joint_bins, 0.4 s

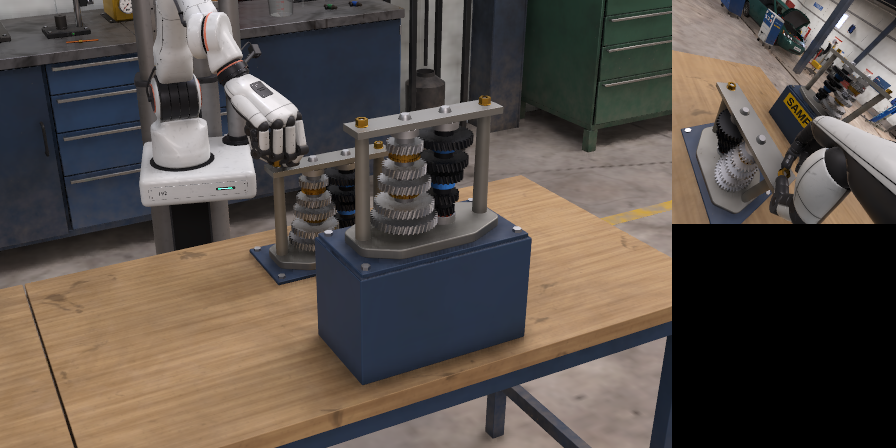R joints -11 12 93 15 55 -65, 647 209 1021, 0 1 -100, 70 72 0, 3, tips 25 48 155, 26 81 157, 9 64 101, -14 58 91, -30 57 82. Torso joints 425. Base. Camera 2315 79 1676, -90 13 -43, 16 99 -2

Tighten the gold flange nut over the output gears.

128 128 128 128 128 128 19 122 123 129 133 132 129 128 128 128 128 128 128 128 128 128 128 128 128 128
